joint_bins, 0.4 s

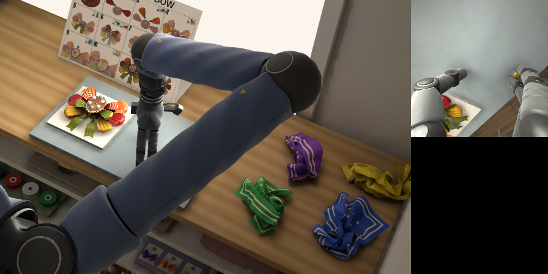R joints 123 30 -123 122 -60 17 -30, 641 -103 41, -1 5 -100, -88 -47 -2, 100, tips 0 -38 175, 15 92 178, -15 77 178. Torso joints 554. Camera -436 -730 1416, 63 27 -73, 47 -88 8

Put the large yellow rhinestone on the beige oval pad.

129 128 128 128 127 129 128 169 128 128 128 128 131 126 128 128 128 128
